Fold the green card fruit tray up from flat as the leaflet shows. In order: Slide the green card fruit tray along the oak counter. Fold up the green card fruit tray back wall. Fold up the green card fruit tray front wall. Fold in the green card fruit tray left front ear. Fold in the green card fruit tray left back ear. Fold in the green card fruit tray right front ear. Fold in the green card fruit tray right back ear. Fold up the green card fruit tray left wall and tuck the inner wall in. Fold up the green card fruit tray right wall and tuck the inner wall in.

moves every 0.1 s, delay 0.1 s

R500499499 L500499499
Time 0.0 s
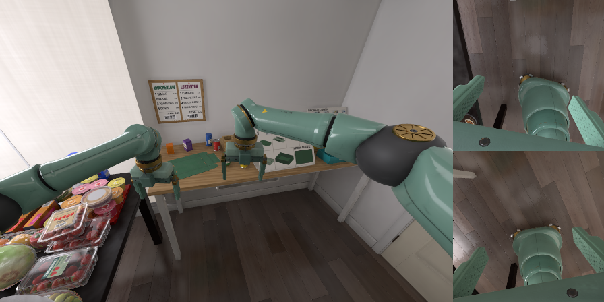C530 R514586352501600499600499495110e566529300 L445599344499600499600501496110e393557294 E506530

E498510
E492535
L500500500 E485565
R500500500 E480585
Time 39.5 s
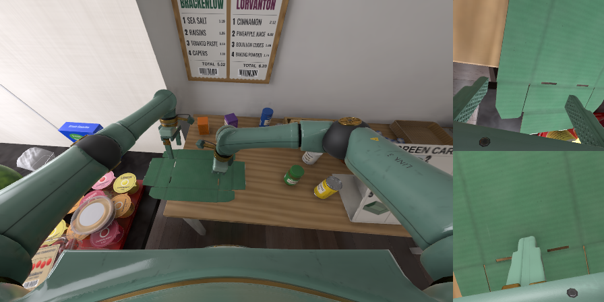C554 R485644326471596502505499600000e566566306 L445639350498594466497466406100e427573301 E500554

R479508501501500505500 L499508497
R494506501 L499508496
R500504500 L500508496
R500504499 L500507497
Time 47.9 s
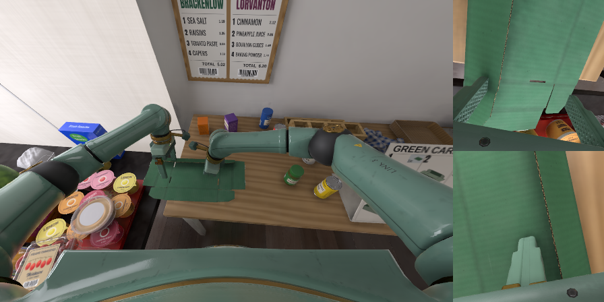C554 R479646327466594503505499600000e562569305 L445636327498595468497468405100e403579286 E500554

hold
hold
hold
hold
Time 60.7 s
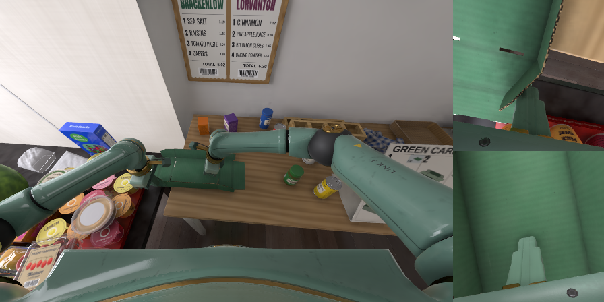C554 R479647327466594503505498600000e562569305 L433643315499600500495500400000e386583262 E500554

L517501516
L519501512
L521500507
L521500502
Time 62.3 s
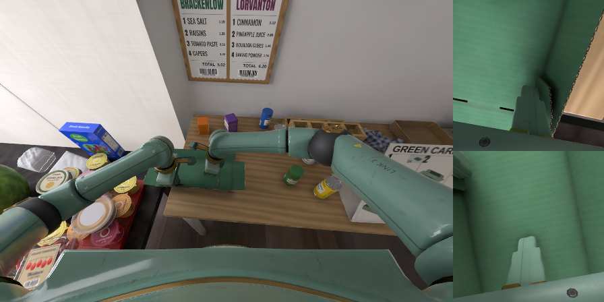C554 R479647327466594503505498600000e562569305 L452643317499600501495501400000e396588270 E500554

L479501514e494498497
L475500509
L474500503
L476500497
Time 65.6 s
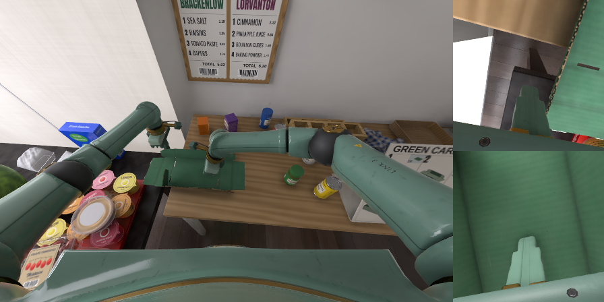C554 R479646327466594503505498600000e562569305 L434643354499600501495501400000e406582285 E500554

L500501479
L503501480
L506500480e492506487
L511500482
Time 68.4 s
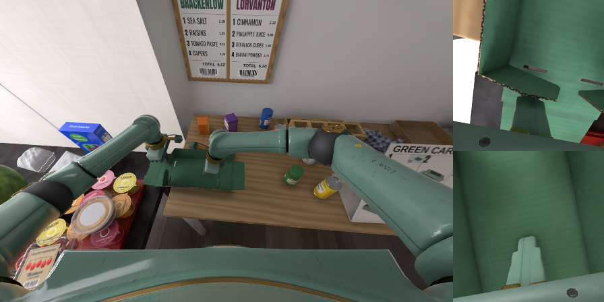C554 R479647327466594503505498600000e562569305 L437644340499600501495501400000e400585278 E500554

hold
hold
R503490499499501495500 L499481493
R504474498499502492500 L500463486
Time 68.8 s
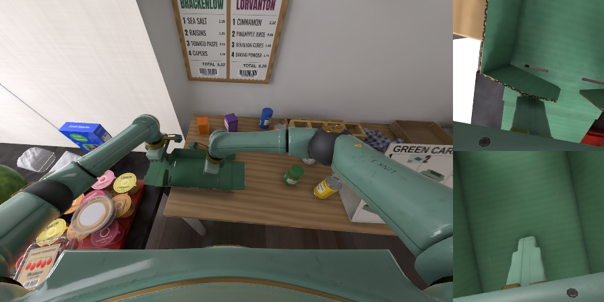C554 R479646327467594503505499600000e562567305 L437643340499600501495500400000e398584277 E500554

R507469493500501491500 L505462480500500497500
R512477486500500491500 L515473477499500494500
R515482484499500491500 L530487482499501490500e499504495
R516484483499500491500 L541500489499500486500
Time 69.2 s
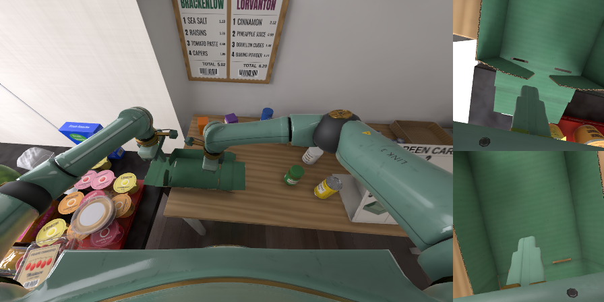C554 R483635323479598503507498600000e563558309 L441629332505600501495501400000e393581275 E500554

R523490475499500490500 L535509494498500487500
R530496466499500490500e511482504 L523513496499500491500
R534498462499500491500 L517516496500500492500
R534499462499500491500 L515518497500500493500
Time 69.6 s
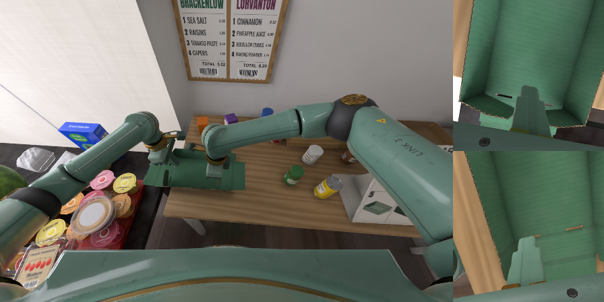C554 R494632311492600503506498600000e567550310 L454633329521598499495500400000e397587273 E500554

R527503462499500493500 L510524499500500496500
R518508464499500495500 L506529499
R509514477 L502521499
R503517492 L500510500
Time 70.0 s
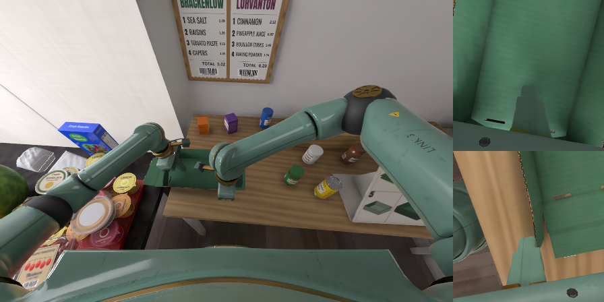C554 R503634296500600502506498600000e569550310 L458644328527596499495500400000e401591270 E500554

R500517499 L499505500
R499517499 L500504500
R500517500 L500506500500500500500
R500517500 L500507500
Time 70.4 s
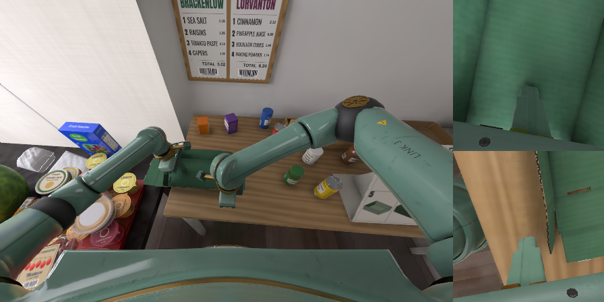C554 R503641296501600502506498600000e568556309 L458645329527596500495501400000e401592271 E500554

R500510501
R500503501
R500500501
hold
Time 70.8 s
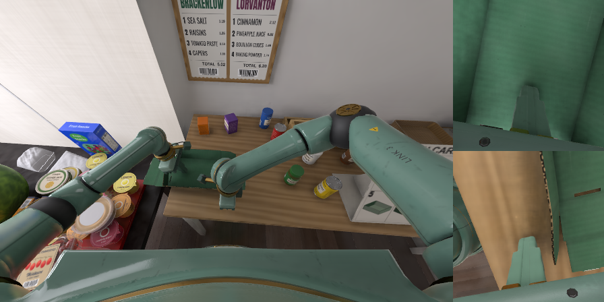C554 R504645296501600502506498600000e567558309 L458645329527596499495501400000e401592271 E500554

hold
hold
R500500502
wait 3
R501500516
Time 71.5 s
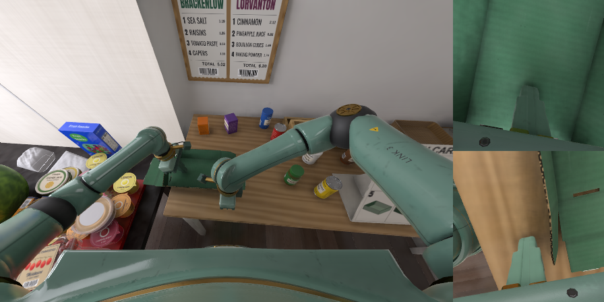C554 R504645296501600502506498600000e568558309 L458645329527596499495501400000e401592271 E500554

R503499530
R503499531
R502500525
R498499522
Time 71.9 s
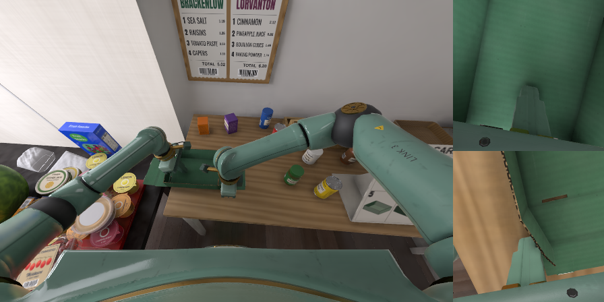C554 R505645308501600501506498600000e569557309 L458645329527596499495501400000e401592271 E500554

R494499521 L500508499
R489500520
R485500518
R482500514
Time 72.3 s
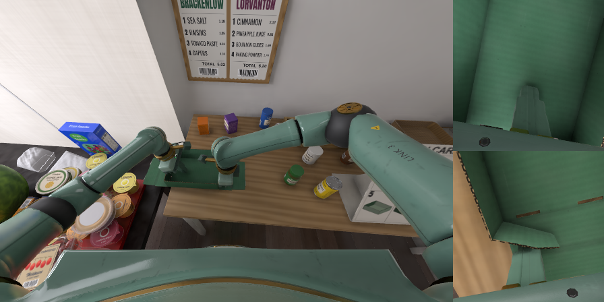C554 R500645316501600501506498600000e565557309 L458645329527596500495501400000e401592271 E500554

R479500510
R478500505
R479500500
R482499497
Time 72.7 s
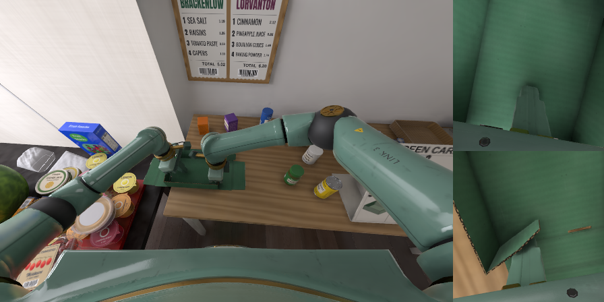C554 R491645318501600501506499600000e556559308 L458645329527596500495501400000e401592271 E500554

R484499495
R485500492
R487500491
R490500493
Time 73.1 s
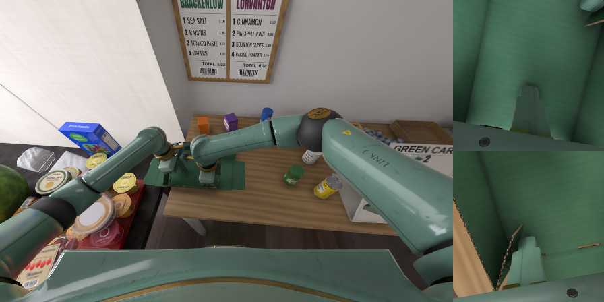C554 R485644315501600502506498600000e551559308 L458645329527596500495501400000e401592271 E500554

R493500494
R496500497
R499500500
R505500506
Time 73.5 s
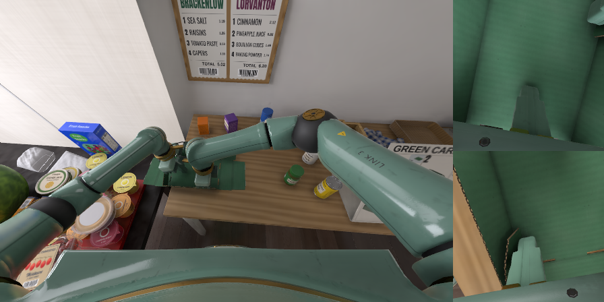C554 R483644313501600502506498600000e549559307 L458645329527596500495501400000e401592271 E500554

R512501510
R518501513
R522501512
R526501507
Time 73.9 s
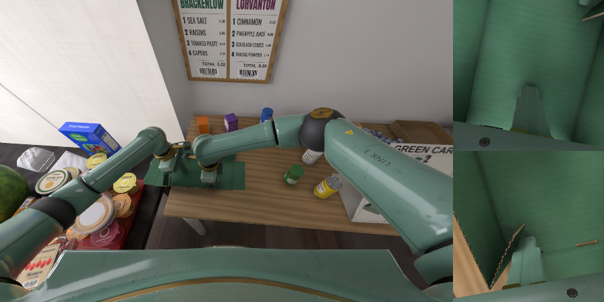C554 R490645318501600502506498600000e556559308 L458645329527596500495501400000e401592271 E500554

R527501501
R524501495
R518500492
R510500494
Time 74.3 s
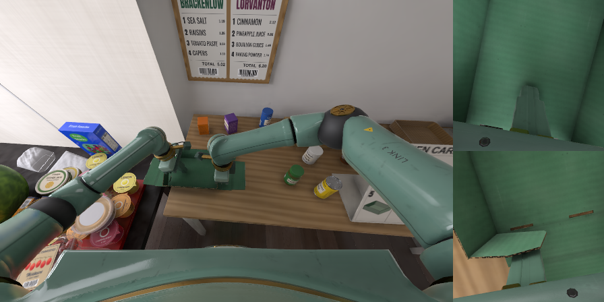C554 R500645316500600502506498600000e565558309 L458645329527596500495501400000e401592271 E500554

hold
hold
hold
R504492514
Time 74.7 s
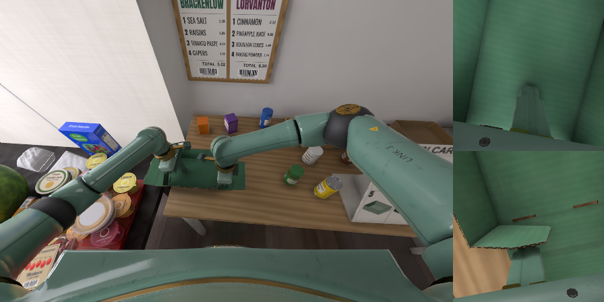C554 R501645316501600502506498600000e566558309 L458645329527596500495501400000e401592271 E500554

R508483527
R510479532
R510480531
R508481531
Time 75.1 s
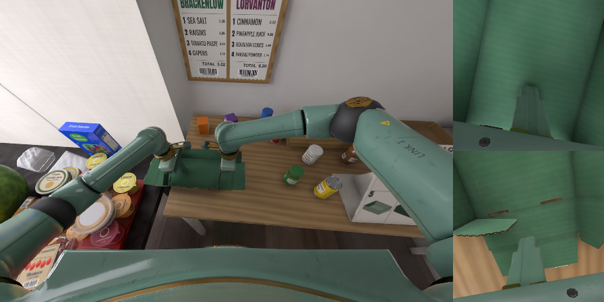C554 R505637328501600502506498600000e569553310 L458645329527596500495501400000e401592271 E500554

R508483532
R505489537
R502496541
R500502542
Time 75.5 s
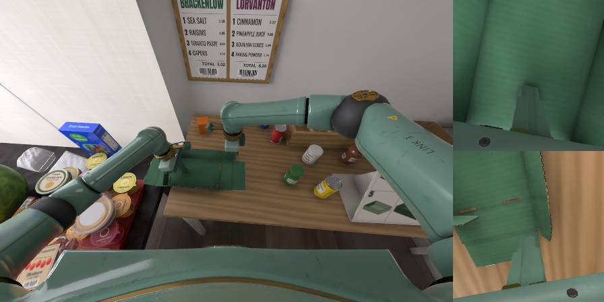C554 R507632343501600501506499600000e567552310 L458645329527596500495501400000e401592271 E500554

R500508538
R500517523
R500523509e486512496
R500526502
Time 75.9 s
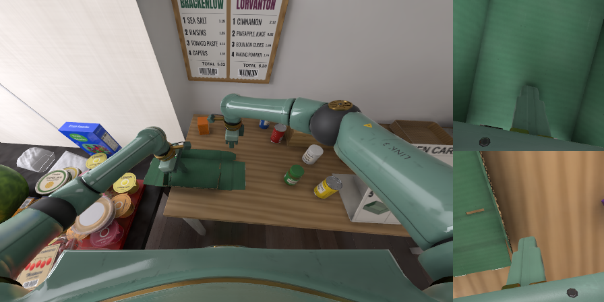C554 R508638354501600501506499600000e558557309 L458645329527596500495501400000e401592271 E500554

R499524501
R499515501
hold
R500501500
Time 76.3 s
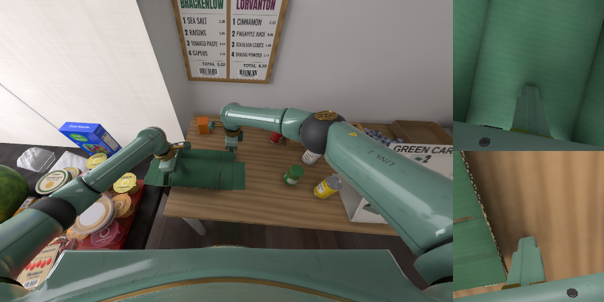C554 R507644354501600501506498600000e555561307 L458645329527596500495501400000e401592271 E500554

hold
R500501499
R497500487
R496500475
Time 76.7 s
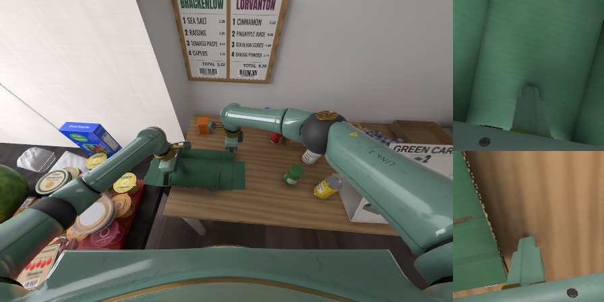C554 R507645351501600502506498600000e557561308 L458645329527596500495501400000e401592270 E500554

R498500474
R498500478
R496500480
R493500480
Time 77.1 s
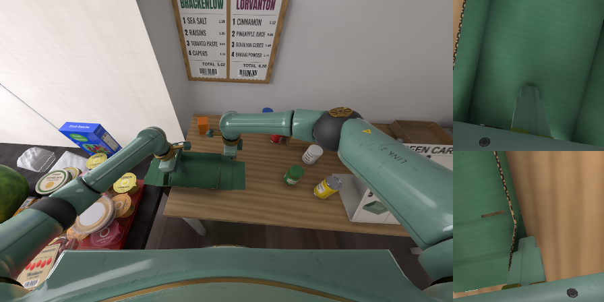C554 R506644341501600502506498600000e563559308 L458645329527596500495501400000e401592271 E500554

R488500482
R484500486
R480500490e483498500
R478501494
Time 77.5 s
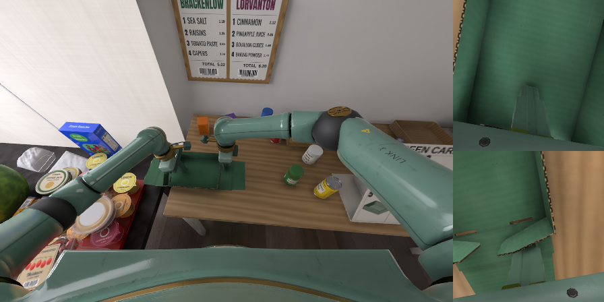C554 R500645335501600502506498600000e560559308 L458645329527596500495501400000e401592271 E500554

R477500499
R478501503
R481500507
R484500509
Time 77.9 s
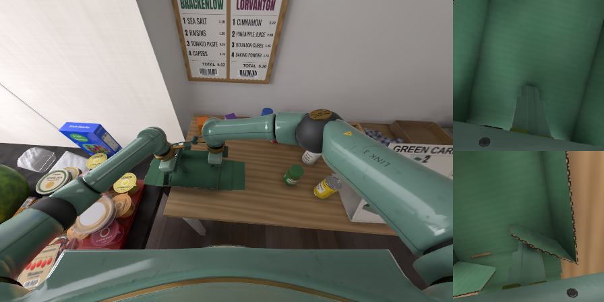C554 R491645335501600501506499600000e550561307 L458645329527596500495501400000e401592271 E500554

R487500511
R489500511
R491500510
R493500508
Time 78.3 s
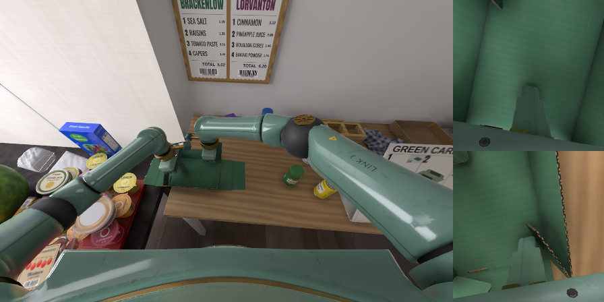C554 R486645340501600501506499600000e542562305 L458645329527596500495501400000e401592271 E500554

R496501505
R499501502
R504500495
R510500489
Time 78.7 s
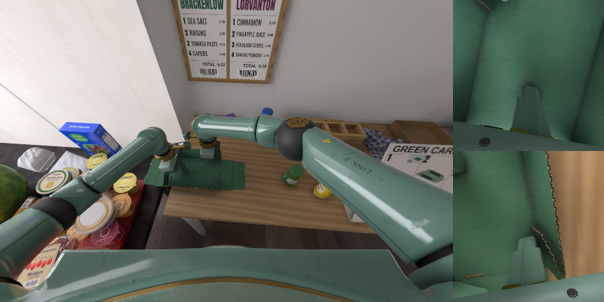C554 R485645340501600502506498600000e542562305 L458645329527596500495501400000e401592271 E500554

R516501487
R520501488
R525501491
R527500496e527493506
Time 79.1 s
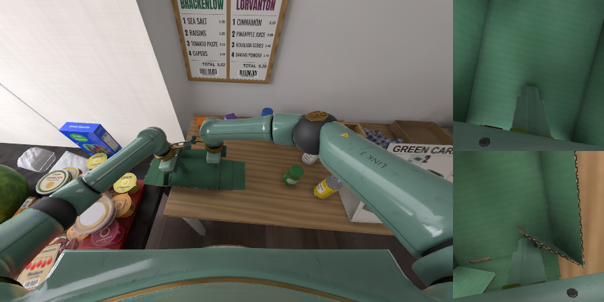C554 R494645335501600502506498600000e554561308 L458645329527596500495501400000e401592271 E500554

R525500504
R520500508
R511500506
R504500502
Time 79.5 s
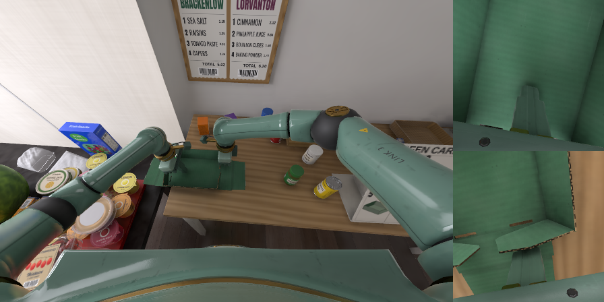C554 R502645336501600502506498600000e561559309 L458645329527596500495501400000e401592271 E500554

hold
hold
hold
R500490497 L499485499499500502500
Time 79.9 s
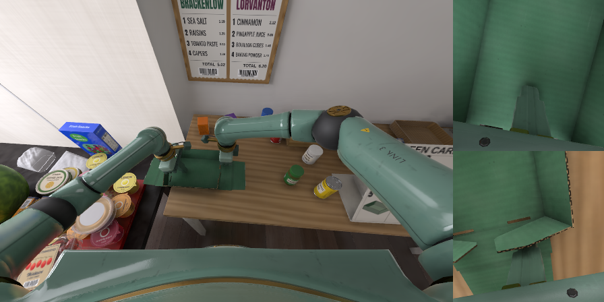C554 R502645336501600502506498600000e562559309 L458645329527596500495501400000e401592271 E500554

R500481492500500501500 L497465499499499505500
R501476490 L493457502499493506500
R500477487500500502500 L488465502497488505500e491483510
R492477483500500504500 L484479503496485503500
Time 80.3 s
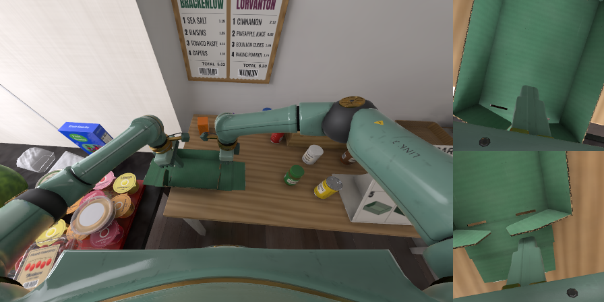C554 R502636332499600502506498600000e566552310 L455631329520598500504499400000e397585275 E500554

R485478481500500507500 L481492503496483501500
R480487487500500508500 L480498501496483500500
R478498494500500508500 L480497500496483499500
R476502497500500508500 L480497502496483499500
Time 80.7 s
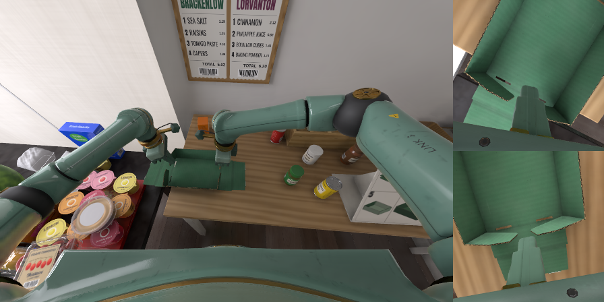C554 R494630327488599503507498600000e568551310 L447628331520598499529493405000e392582273 E500554

R477502498500500508500 L480498503496482500500
R481506500500500508500 L480498502496483500500
R486510501500500508500 L480499502497483499500
R489512501501500508500 L481502501496484499500
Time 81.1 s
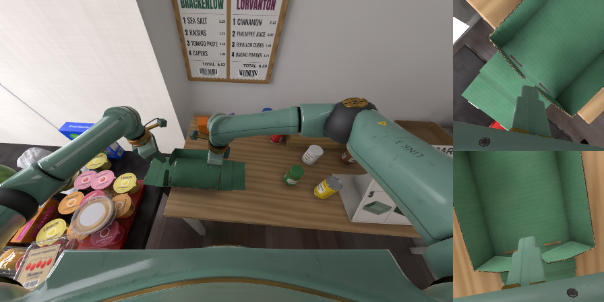C554 R486633327477597502507499600000e566556309 L438628332521598499553488416000e388579270 E500554

R489511500501500509500 L483504500495485498500
R488510500501500509500 L484505500495486497500
R489511501501500508500 L485506500495486497500
R493514501 L485507500496486497500
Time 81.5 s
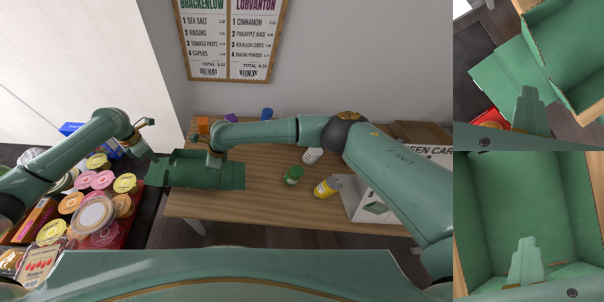C554 R481638327465594504507499600000e567563307 L431630332525597496569479431000e385577268 E500554

R497515500 L484507500496486497500
R498516500 L484506500495485497500
R499516500 L485506500495485497500e498502495
R499512499 L485507501495486497500
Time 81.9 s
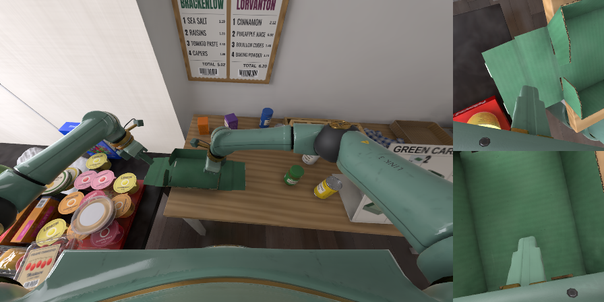C554 R480645327464593504507499600000e565568305 L424633333530595496582472449000e383577265 E500554

R500506499 L485507502495486497500
R500504499 L484505502496486498500
R500505500 L484505501496485498500
R500506500 L484506500495485497500
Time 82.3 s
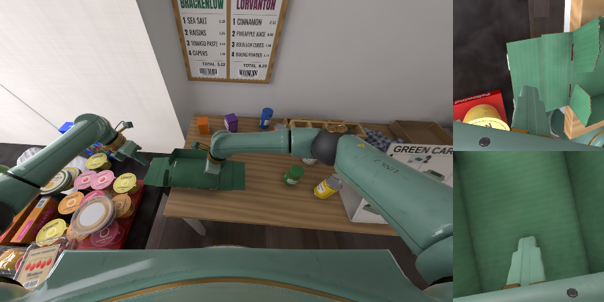C554 R479646327464593504507498600000e564569305 L417636334535594496589466470000e382577264 E500554

R500507500 L485509501495486497500
R500508499 L489521502495486497500
L494532502494487496500
L498532501496492497500
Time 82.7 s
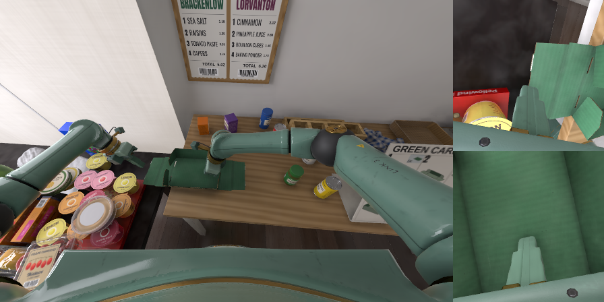C554 R479647327464593504507498600000e564569305 L412644334541591496591459492000e384579265 E500554

L499525500
L498514500
hold
L500500501
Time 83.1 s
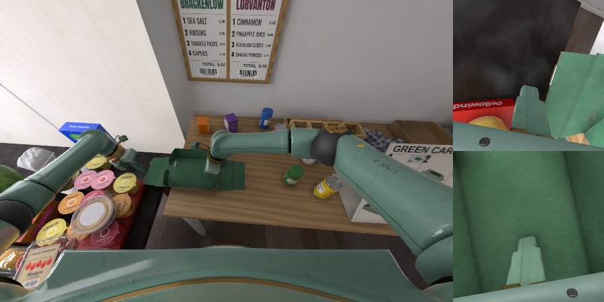C554 R479646327464593504507498600000e564569305 L411651334542591496591458495000e387582265 E500554

L500500500
L500500500
L505500501
L510501501
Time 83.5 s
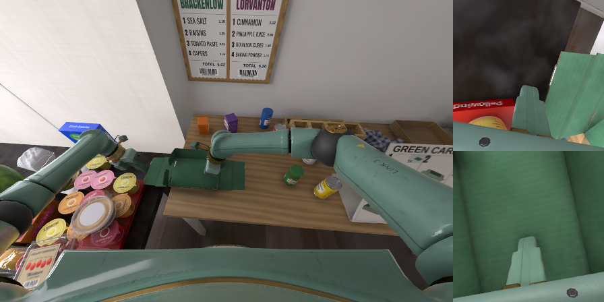C554 R479646327464593504507498600000e564569305 L412651334542591497591458495000e387582265 E500554

L509500500
L506499500
L503495501500499500500
L502492501
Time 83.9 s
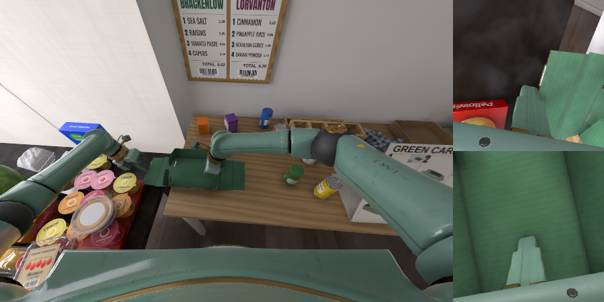C554 R480646327464593504507498600000e564569305 L415650334541591497591459495000e387583265 E500554

L503489501500500499500
L504487500500500497500
L506486501500500495500
L507486501500500493500
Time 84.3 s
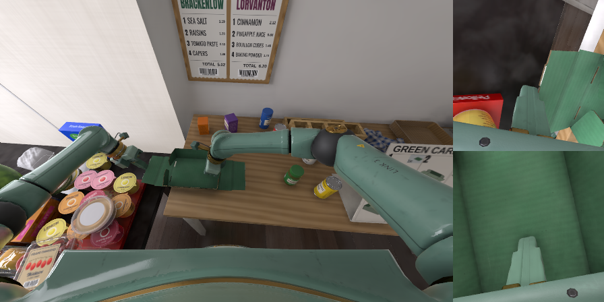C554 R480646327464593504507498600000e564569305 L416645334544590497590456495000e385581264 E500554

L508485501499500492500
L508485501499500491514
L509487500499500490508
L509489499500500489509
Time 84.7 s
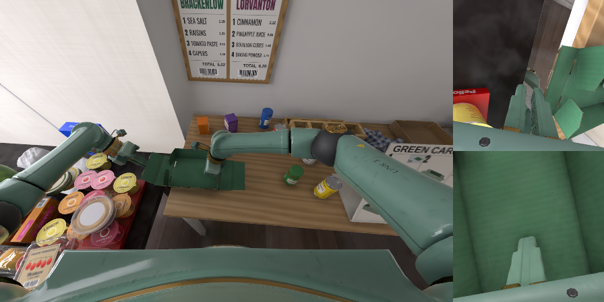C554 R479646327464593504507498600000e564569305 L419639334555583496583445496014e384580264 E500554

L509491500500500489500
L509494501499500489512
L510497501499500488500
L512499500499500488510
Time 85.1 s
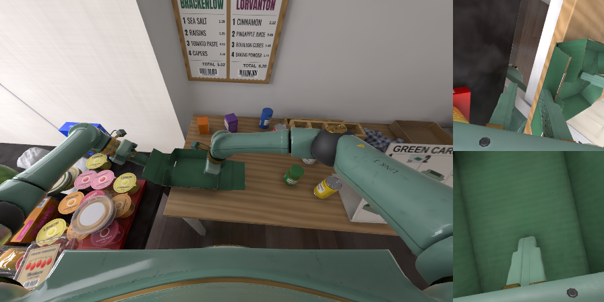C554 R479646327464593504507498600000e564569305 L423636334568573495573432496030e386581265 E500554

L514501500499500488500
L515502500500500489504
L515502500500500491500
L514501499499500493500
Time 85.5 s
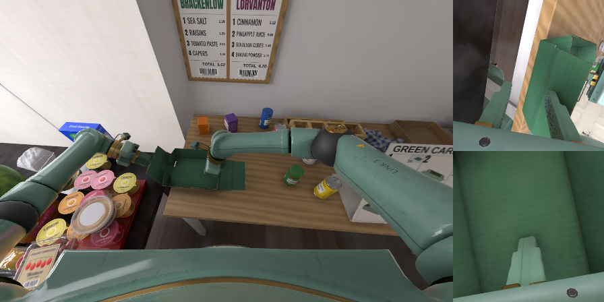C554 R479646327464593504507498600000e564569305 L429636334579561495561421496043e389584266 E500554

L509501500499500496500
hold
hold
hold
